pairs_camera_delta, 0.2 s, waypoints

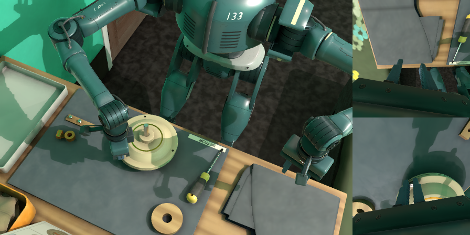R -169 108 1159, -4 55 84, -26 -81 52, 10. L 310 149 1011, -4 55 84, -77 -55 32, 40. Base. Camera 1104, 4 -55 -83

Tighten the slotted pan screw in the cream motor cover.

R: position x=+0 y=-1 z=+1 rotation rx=-0.7 ry=+9.4 rz=+14.2 grip=-3 | L: position x=+0 y=+0 z=+0 | base forward=+0 left=+0 turn_left=+0.0
